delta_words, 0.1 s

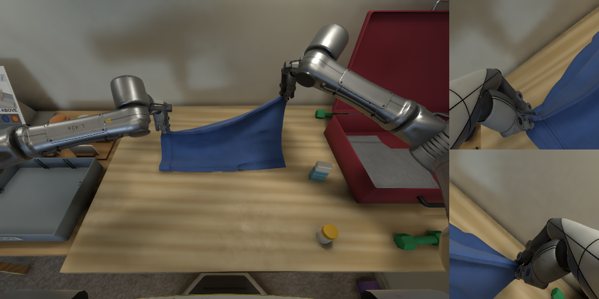R 217 405 579, 1 100 -4, -14 4 99, 0, tips 17 40 135, 26 53 135, 8 53 135, -12 51 131. L -219 487 497, 0 100 -6, 1 -6 -100, 0, tips 17 -40 136, 26 -52 135, 8 -54 136, -11 -51 131. Base. Head 0 50. Camera 1406, 0 77 63, 100 0 0

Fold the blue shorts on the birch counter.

R right 1 up 20 near 19 tipnear 2 ccw 1t507547472i491473484m497485491r500500500 L up 11 near 13 tipnear 1t508450471i492525486m497515491r500500500
